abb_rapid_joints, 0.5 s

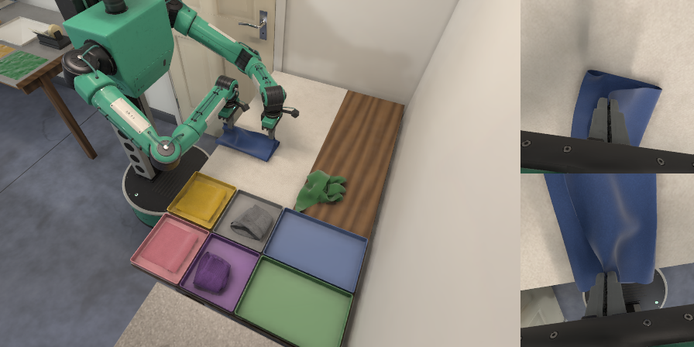R joints 63 14 -81 105 65 -98 86, 467 39 65, 0 0 -100, 1 -100 0, 2. L joints 60 12 -58 75 54 -104 51, 664 45 78, 0 0 -100, 1 -100 0, 2. Torso joints 622. Base. Camera 1018 -821 1013, -26 56 -79, 90 43 0
T_ROB_R: MoveAbsJ [63.4,13.9,-80.6,104.5,65.3,-98.4,86.3], vmax, fine, tool0;
T_ROB_R: g_MoveTo 1.9;
T_ROB_L: MoveAbsJ [59.9,11.8,-57.9,75.4,54.1,-103.6,51.2], vmax, fine, tool0;
T_ROB_L: g_MoveTo 1.8;
Set_torso [621.6];
Set_base [0.0,0.0,0.0];

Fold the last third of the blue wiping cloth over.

T_ROB_R: MoveAbsJ [61.4,11.3,-83.4,100.7,62.3,-95.3,86.0], vmax, fine, tool0;
T_ROB_R: g_MoveTo 0.4;
T_ROB_L: MoveAbsJ [57.4,13.1,-58.6,74.6,52.7,-100.4,49.5], vmax, fine, tool0;
T_ROB_L: g_MoveTo 0.4;
Set_torso [623.5];
Set_base [0.0,-0.1,0.0];
